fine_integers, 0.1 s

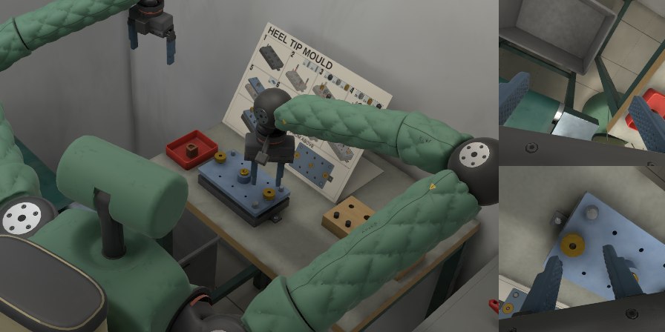R 551 -27 102, -1 0 -100, -52 85 0, 46. L 719 438 183, 1 0 -100, 0 -100 0, 110. Camera -594 -631 1283, 65 37 -66, 54 -84 6
55051,-2747,10190,8471,-30148,-13,4585,71915,43848,18293,31411,13,86,11000

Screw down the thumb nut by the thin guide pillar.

54910,-3856,9363,10897,-29353,14,4585,71918,43864,18295,31412,11,83,11000
